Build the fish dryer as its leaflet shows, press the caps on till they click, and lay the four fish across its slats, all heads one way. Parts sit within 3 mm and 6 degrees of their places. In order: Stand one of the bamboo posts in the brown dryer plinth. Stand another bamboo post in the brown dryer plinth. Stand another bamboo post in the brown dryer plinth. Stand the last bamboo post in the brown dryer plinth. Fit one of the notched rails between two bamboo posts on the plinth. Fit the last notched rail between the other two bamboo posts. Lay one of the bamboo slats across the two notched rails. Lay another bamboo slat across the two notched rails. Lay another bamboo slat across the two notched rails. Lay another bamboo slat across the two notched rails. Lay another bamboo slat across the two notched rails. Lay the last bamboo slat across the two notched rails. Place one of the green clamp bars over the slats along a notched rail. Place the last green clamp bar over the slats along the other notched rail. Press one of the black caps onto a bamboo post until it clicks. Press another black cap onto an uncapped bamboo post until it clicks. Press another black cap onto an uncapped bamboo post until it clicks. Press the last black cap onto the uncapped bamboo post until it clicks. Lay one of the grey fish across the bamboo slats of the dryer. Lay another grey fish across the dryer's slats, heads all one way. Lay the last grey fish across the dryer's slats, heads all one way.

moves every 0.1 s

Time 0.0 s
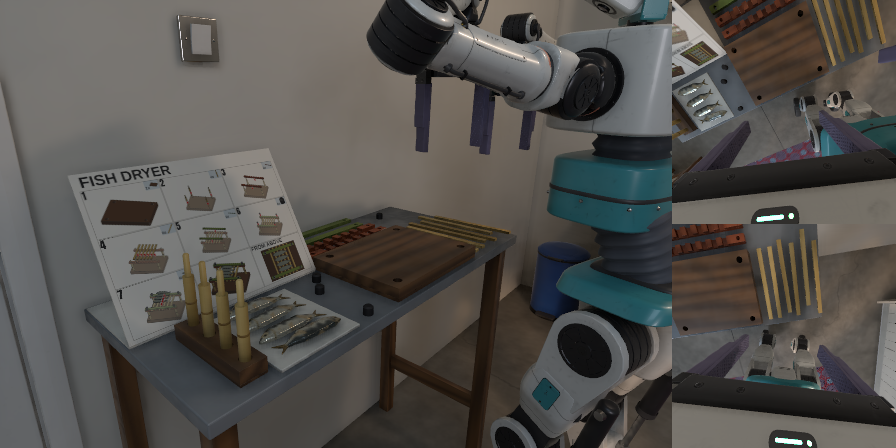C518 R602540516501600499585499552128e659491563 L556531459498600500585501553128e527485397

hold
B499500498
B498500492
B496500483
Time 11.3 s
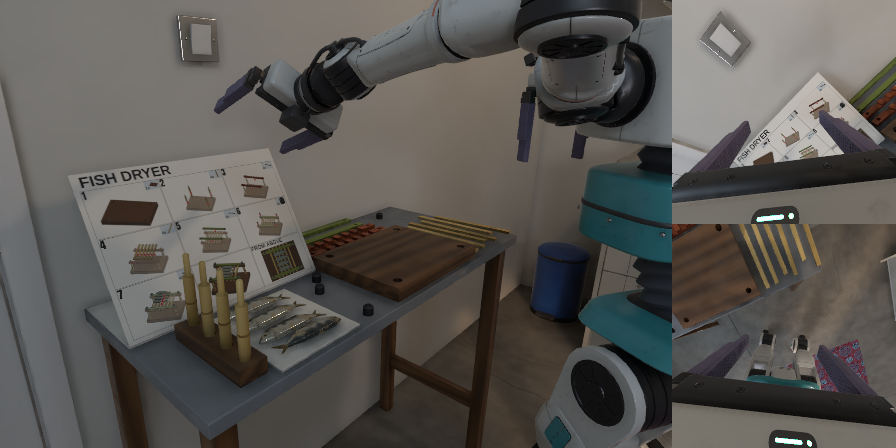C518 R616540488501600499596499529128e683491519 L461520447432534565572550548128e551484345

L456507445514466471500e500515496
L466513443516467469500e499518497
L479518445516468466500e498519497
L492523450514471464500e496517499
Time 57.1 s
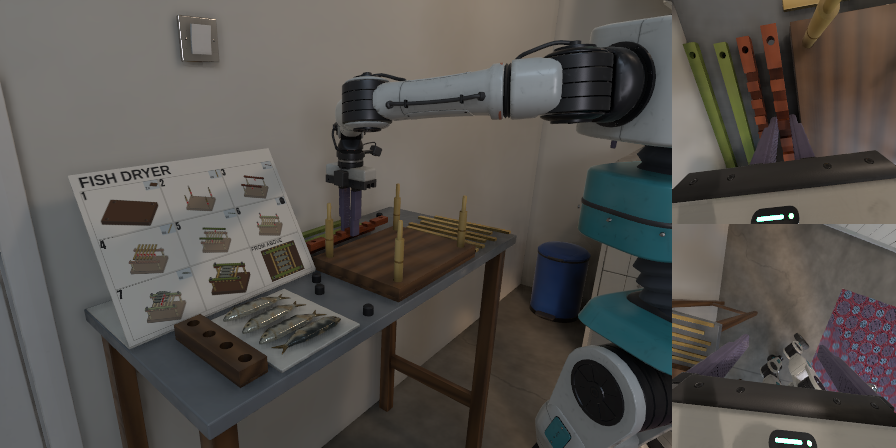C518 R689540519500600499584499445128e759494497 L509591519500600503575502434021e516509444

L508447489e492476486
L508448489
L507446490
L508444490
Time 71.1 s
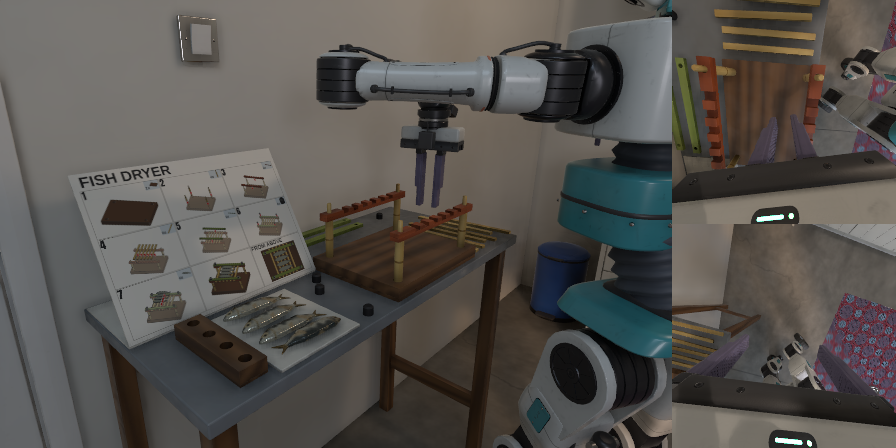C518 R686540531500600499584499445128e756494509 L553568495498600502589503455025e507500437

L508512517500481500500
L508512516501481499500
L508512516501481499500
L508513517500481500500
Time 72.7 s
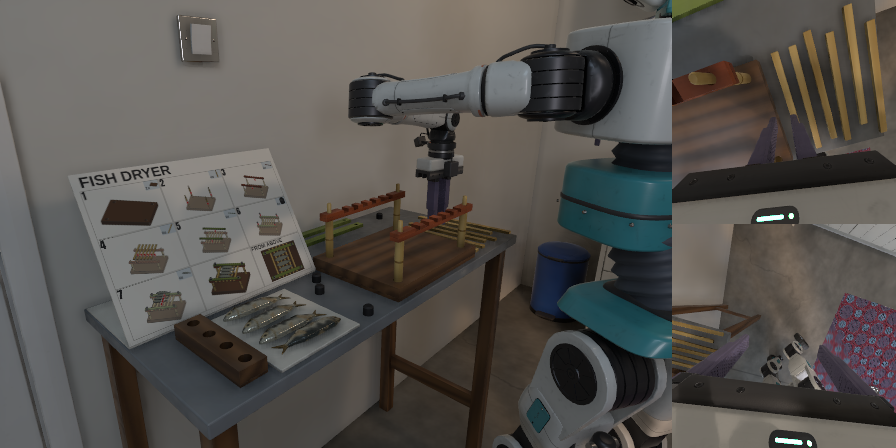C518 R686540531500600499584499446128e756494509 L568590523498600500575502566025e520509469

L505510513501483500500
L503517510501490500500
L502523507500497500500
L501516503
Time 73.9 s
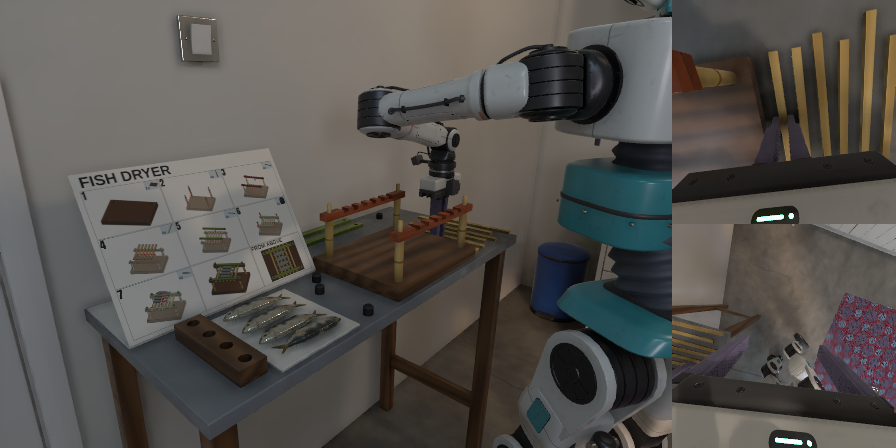C518 R686540531500600499584499445128e756494509 L570602527498600500566501575014e525515473

hold
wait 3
L499486500
L499471500
L499458499
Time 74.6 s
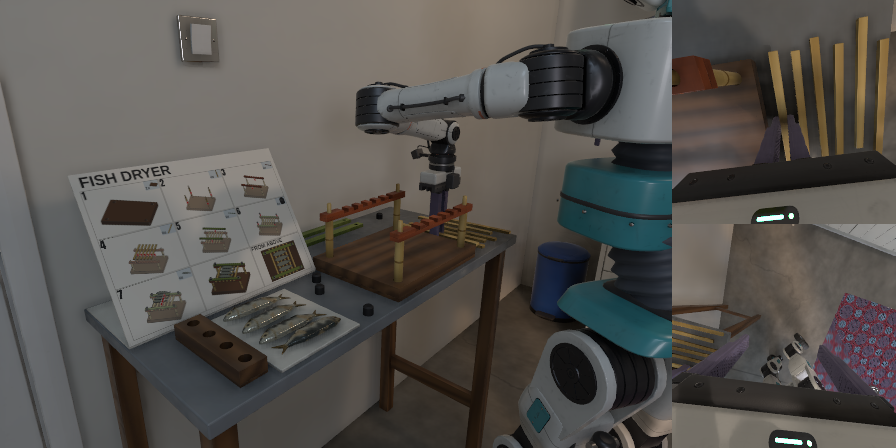C518 R686540531500600499584499445128e756494509 L569596527498600501566501575014e524513472

L499451497e492476494
L494448494500500499500e489474489
L490450490500500498500e487478485
L489452488500500498500e488480483
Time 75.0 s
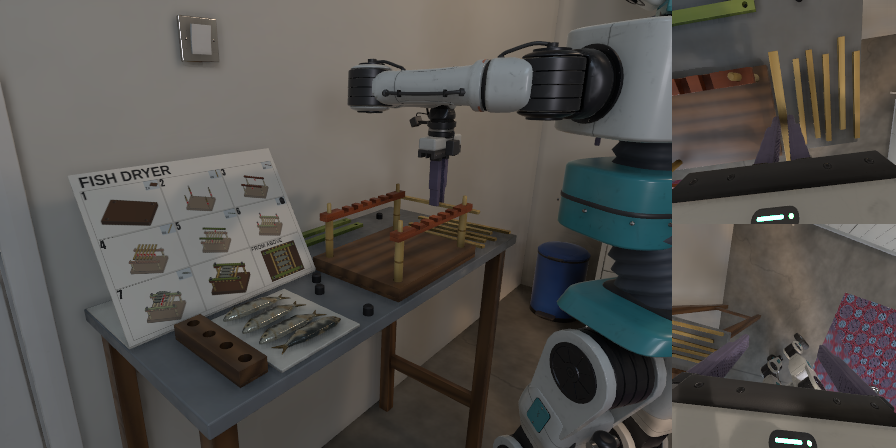C518 R686540531500600499584499445128e756494509 L567574524499600502566499575014e519503467

L488456485501500499500
L481471476502500498500
L472488468503500497500
L467497464503500496500
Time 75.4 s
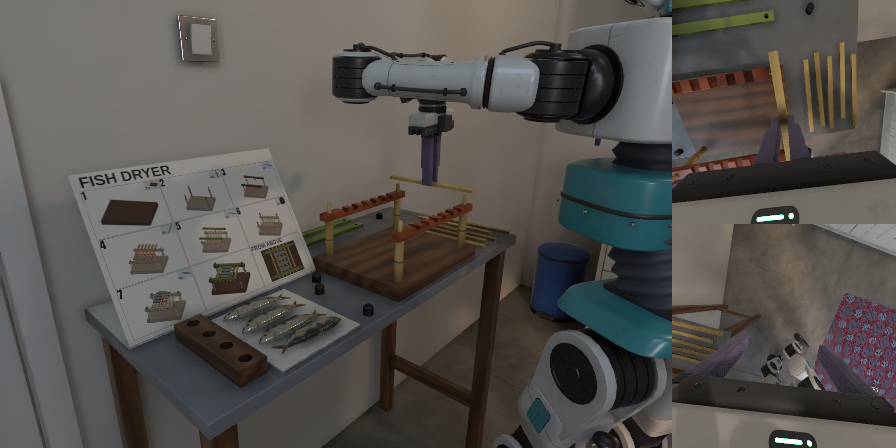C518 R686540531500600498584499445128e756494509 L559561514502600506566494575014e511499452

L467500464504500495500
L467502463504500495500
L466502462504500496500
L466503461504500496500
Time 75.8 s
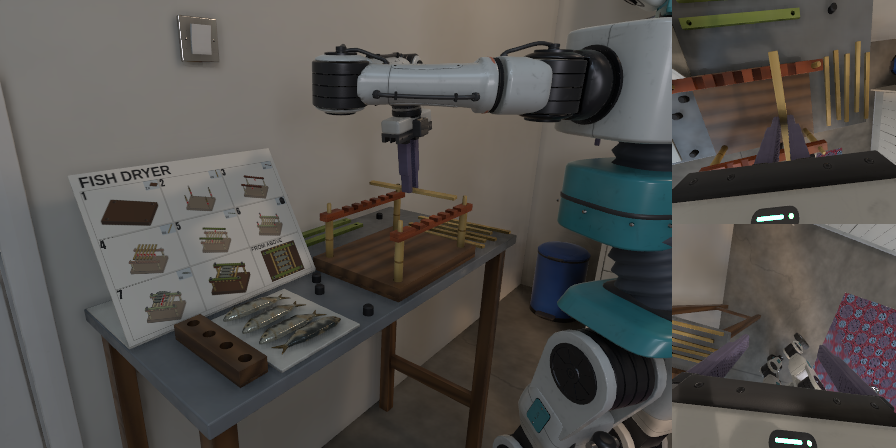C518 R686540531500600498584499445128e756494509 L544561497509599513566484574014e505501423

L467504460504500496500
L466504461504500496500
L466504463503500496500
L472505470502499497500e515503458
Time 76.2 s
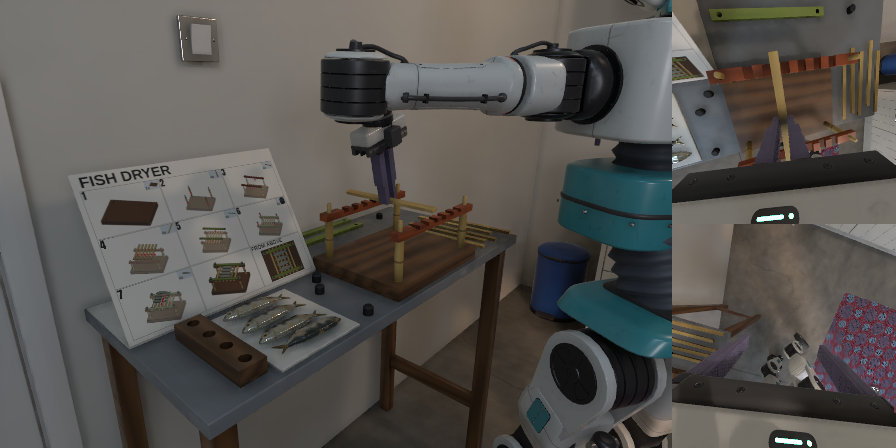C518 R686540531500600498584499445128e756494509 L529563480516597520564475572014e511502395

Re499501501 L480507479502500498500e512504473
L489506490501500499500
L496505497
L499505499
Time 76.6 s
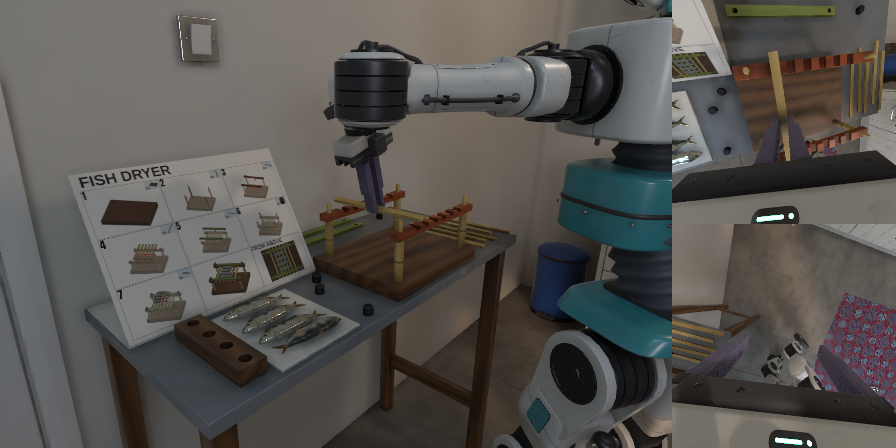C518 R686540531500600499584499446128e756494509 L524566474518596522563472572014e515503387

L500503501
hold
hold
hold
L500503499
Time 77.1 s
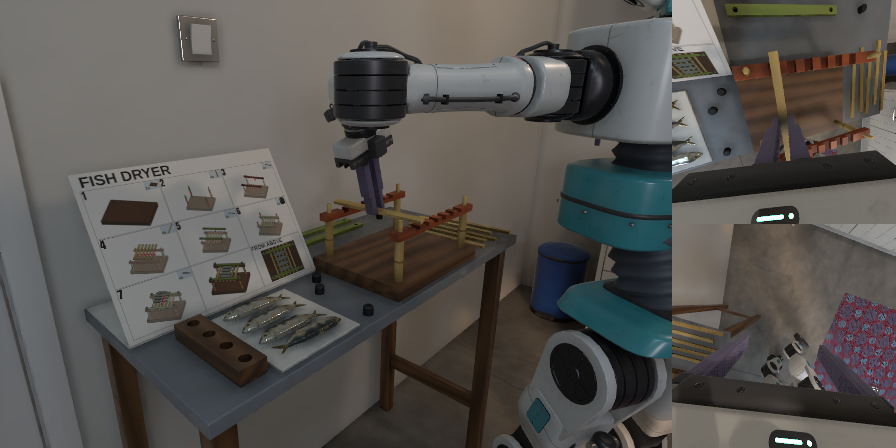C518 R686540531500600499584499445128e756494509 L524567474518596522563472572014e514503387

L500506498501499501500
L501506499
L501504499500500500500
L499502499
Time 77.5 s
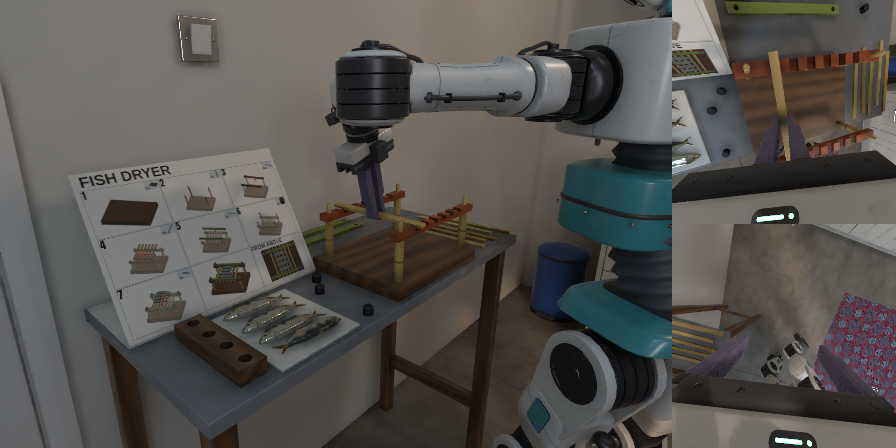C518 R686540531500600499584499445128e756494509 L524569474517596522563472572014e515502386

L499502499499500501500
L499502499494500506500
L500503500489500511500
L500505501486500513500
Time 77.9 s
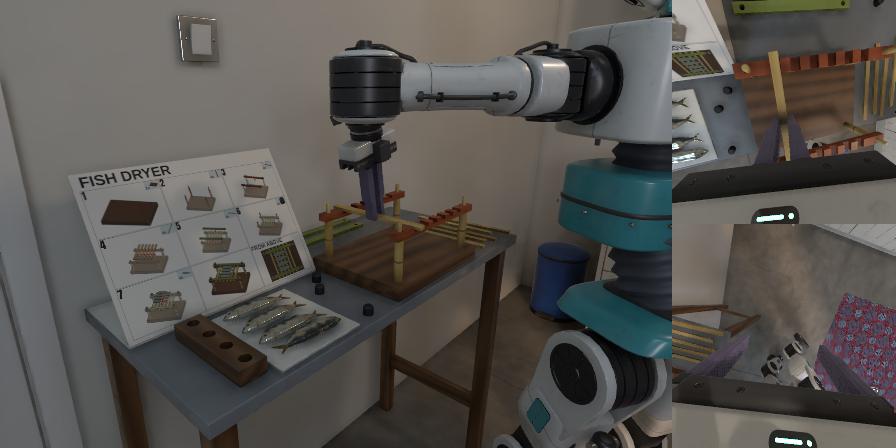C518 R686540531500600499584499445128e756494509 L524570473509599514565484574014e512502392

L500506501486500512500
L499503501492500508500
hold
hold
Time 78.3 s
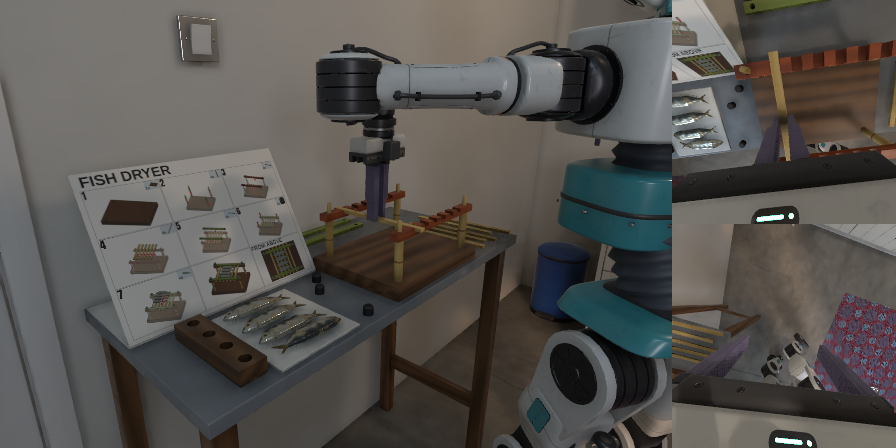C518 R686540531500600499584499446128e756494509 L524571474497600500566502575014e508502403

hold
L500501500
L500501500500500500515
L500501500500500500511
hold
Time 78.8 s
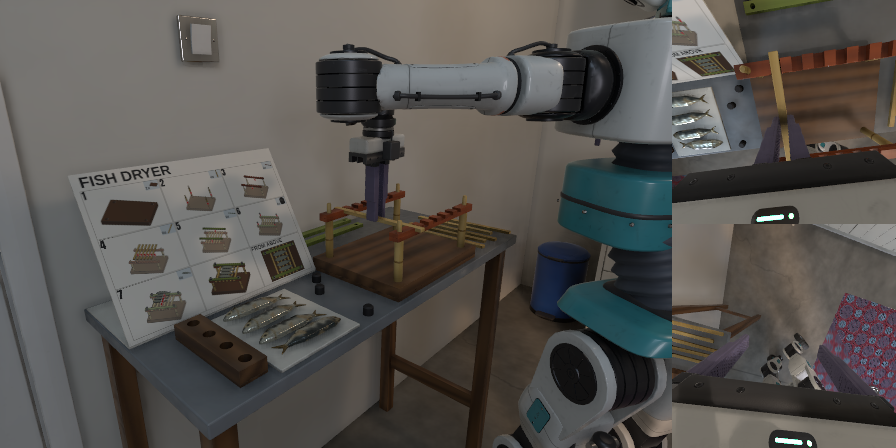C518 R686540531500600499584499446128e756494509 L524571474497600500566501575014e508502403

hold
hold
hold
hold
hold
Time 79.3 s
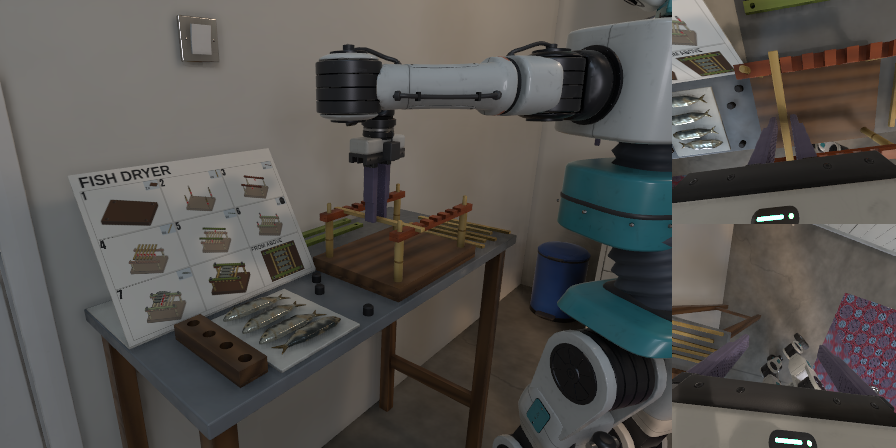C518 R686540531500600499584499445128e756494509 L524571474497600500566501575025e508502403

L503491503
L508485508
L518493519
L527505530
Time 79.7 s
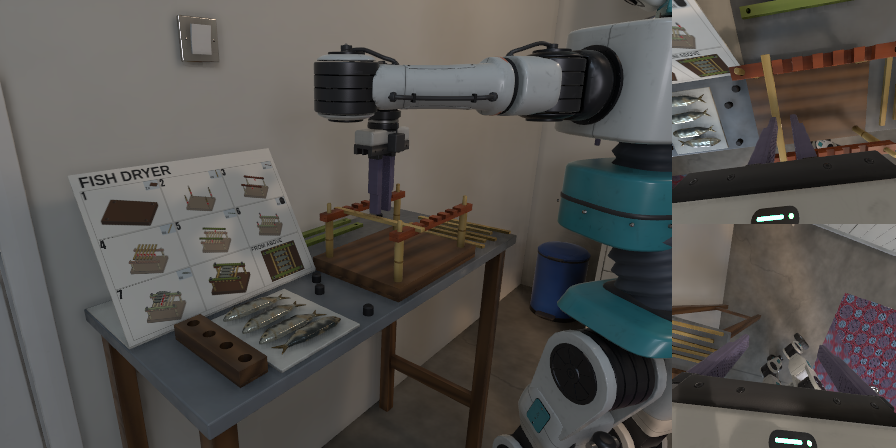C518 R686540531500600499584499445128e756494509 L528567478497600501566501575025e507502409

L531514535
L532518536e498503551
L532521535e502504549
L532521535e505505547
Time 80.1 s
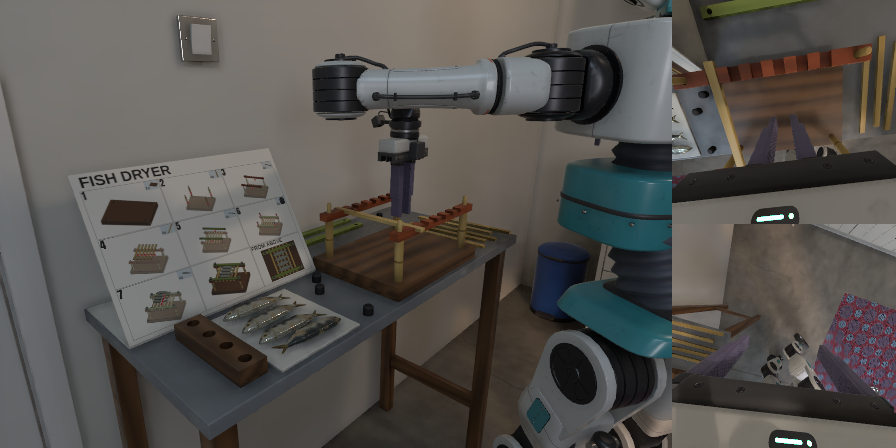C518 R686540531500600499584499445128e756494509 L542575494497600500566502575025e506504431

L532521534
L532519535
L532519535
L532519535501501499500
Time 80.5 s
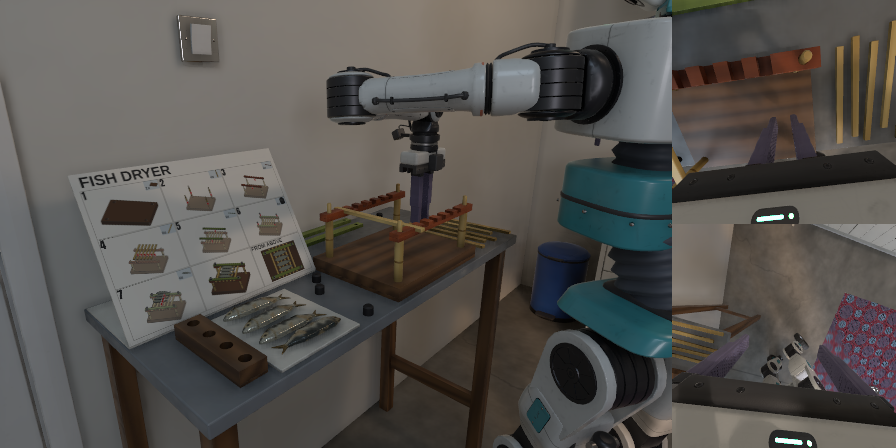C518 R686540531500600499584499446128e756494509 L555584509497600500566502575025e511508453

L532519534
L532519534e525510539
L532519534e528508538
L531519532
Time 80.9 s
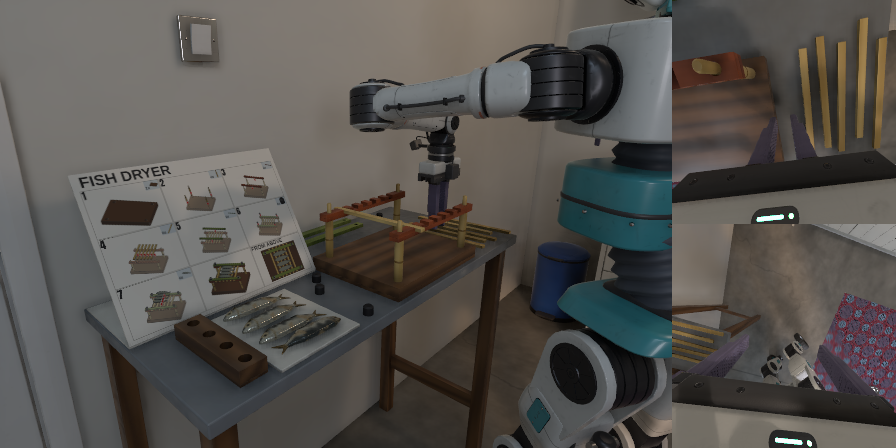C518 R686540531500600499584499446128e756494509 L569592524498600499566502575025e522513471

L524517526
L515514519
L507508509
L502502503
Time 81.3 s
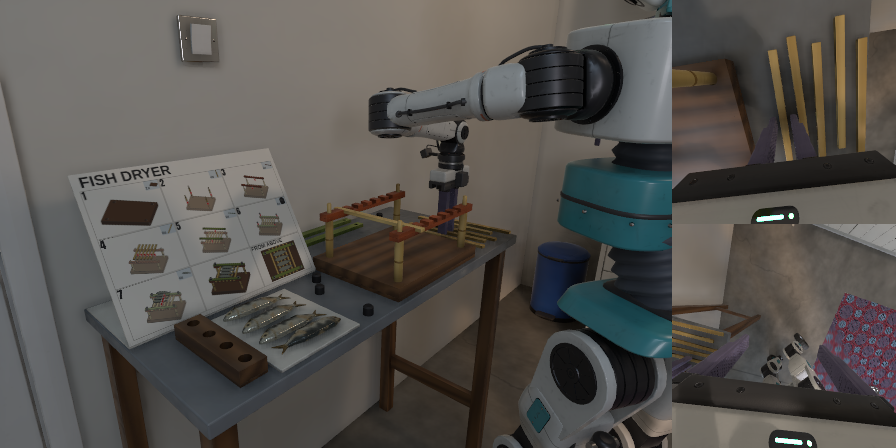C518 R686540531500600499584499446128e756494509 L577598533498600500566502575025e531517479

hold
L500499500500500500500
hold
L499501500
L496508501
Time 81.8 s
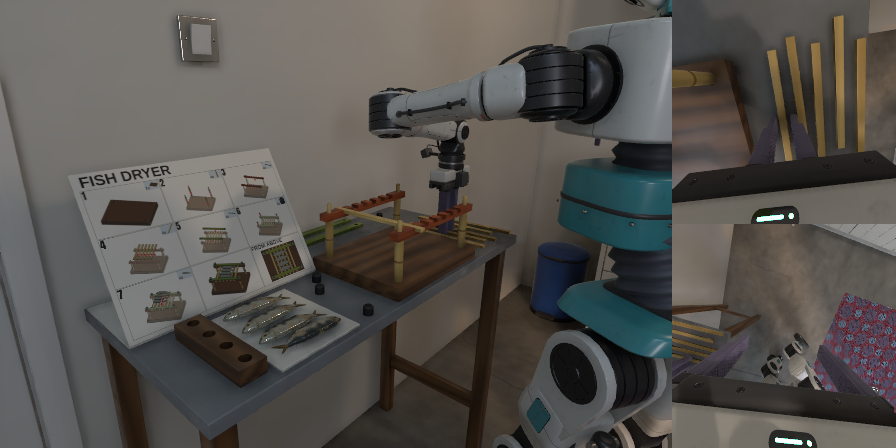C518 R686540531500600499584499445128e756494509 L577598533498600500566501575025e531517479

L494513501
L496510501
hold
L500500500
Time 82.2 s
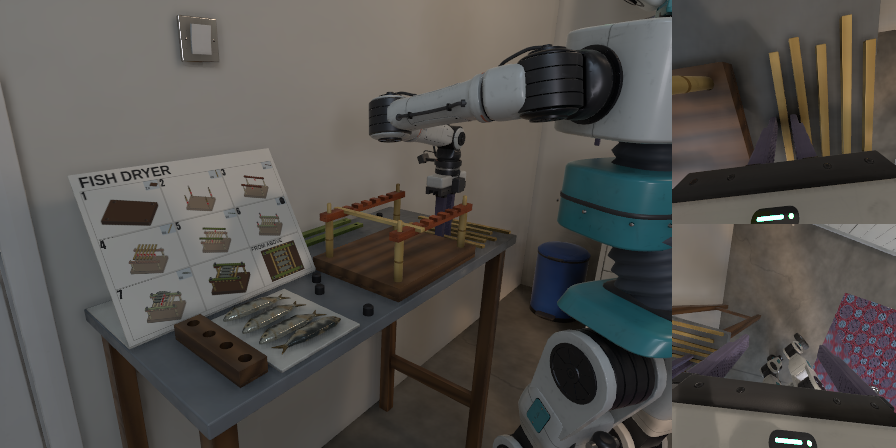C518 R686540531500600499584499445128e756494509 L575602533498600500566501575025e531518479

L500500500500500500475
hold
hold
hold
hold
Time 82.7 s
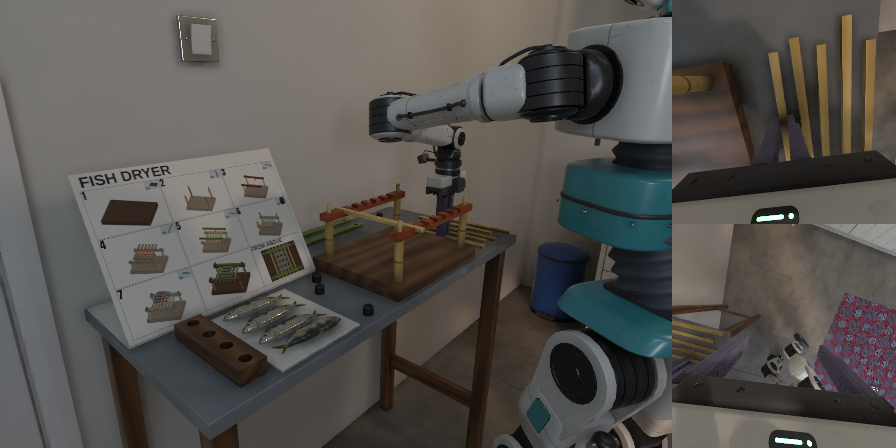C518 R686540531500600499584499445128e756494509 L575602533498600500566501575014e531518479

hold
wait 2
L499485500
L498469499
L494457496
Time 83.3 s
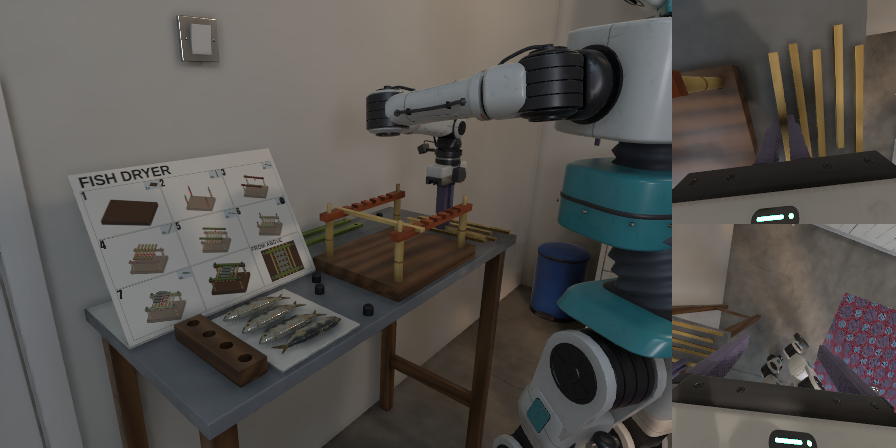C518 R686540531500600499584499445128e756494509 L575593533498600500566501575014e529516478

L490452491500500499500e484475488
L486449486501500498500
L483449481502500498500
L482451478502500497500
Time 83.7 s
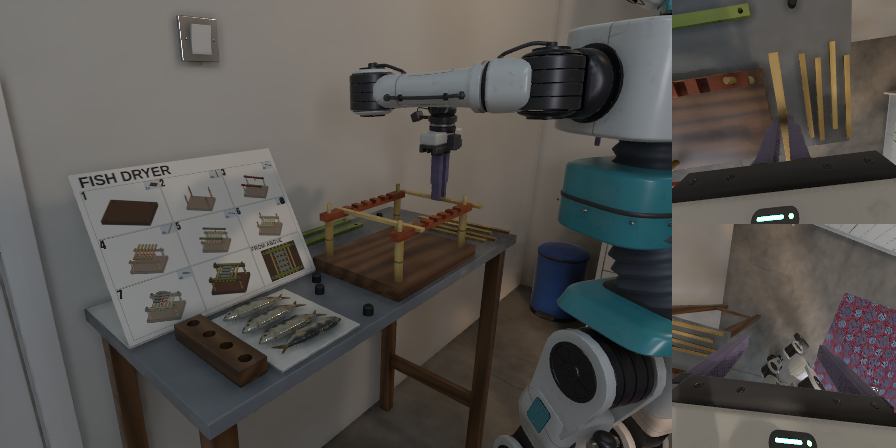C518 R686540531500600499584499446128e756494509 L568571526501600504566496575014e521505470

L481455477501500497500
L475470471502500497500
L468487464503500497500
L465498461504500496500
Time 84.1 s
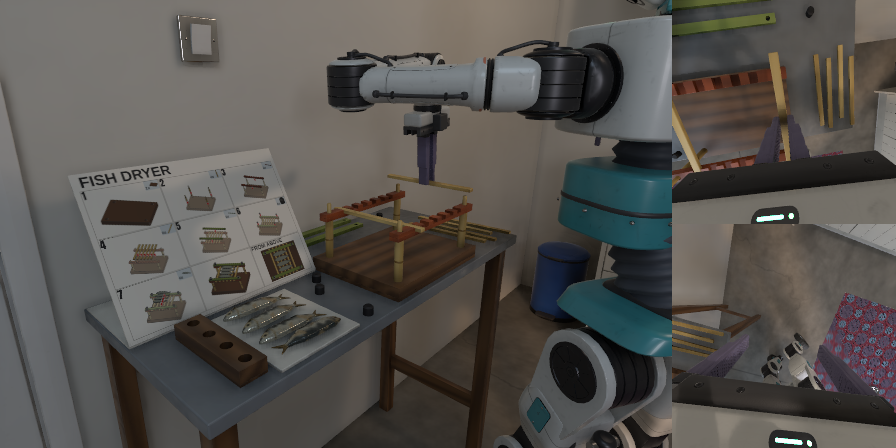C518 R686540531500600498584499445128e756494509 L556560512505599509566490574014e511501451

L466503461504500495500
L466505460504500495500
L465506459504500495500
L464505460503500496500
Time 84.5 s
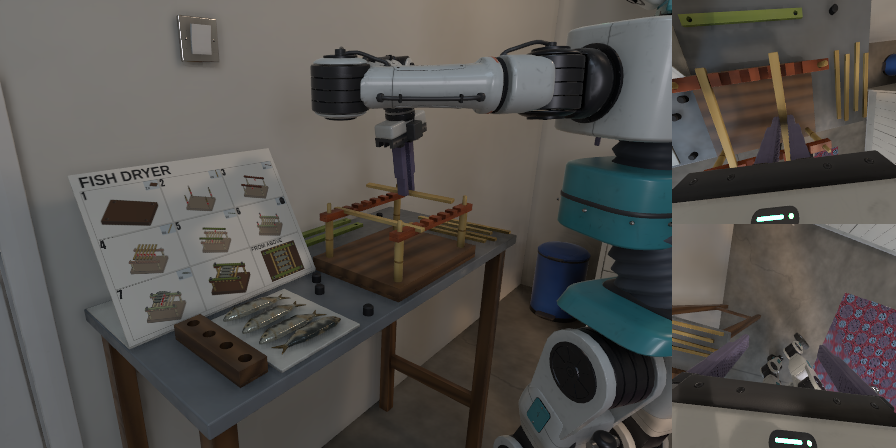C518 R686540531500600498584499445128e756494509 L541563494513598516565479573014e506502420

L464503462503500496500
L469505467503499496500e511497446
L475508474503499497500e511500459
L485507485
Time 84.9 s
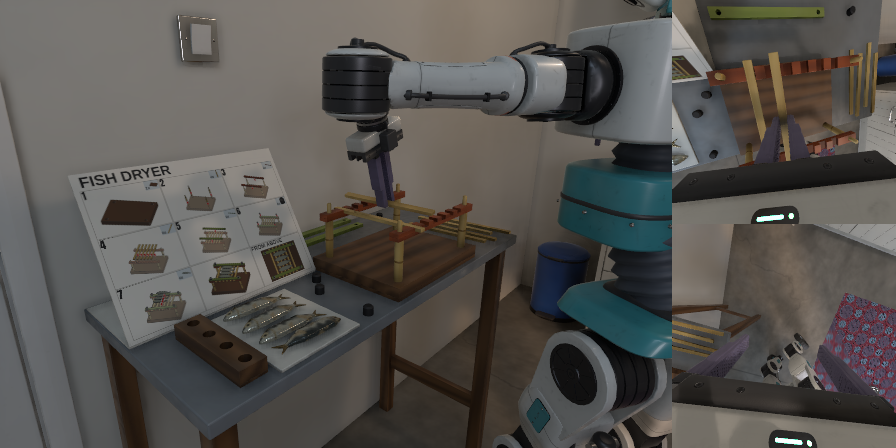C518 R686540531500600499584500445128e756495509 L529565481518596522563472572014e511501396

L495505495
L500505499
L501504500
hold
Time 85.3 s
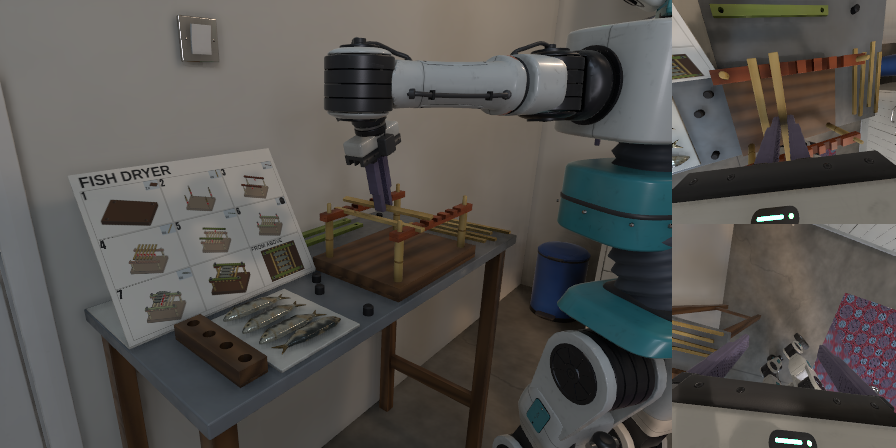C518 R686540531500600499584499445128e756494509 L529567480518596521563473573014e511501394

L500501500
hold
hold
L500502499
L500504499501500500500
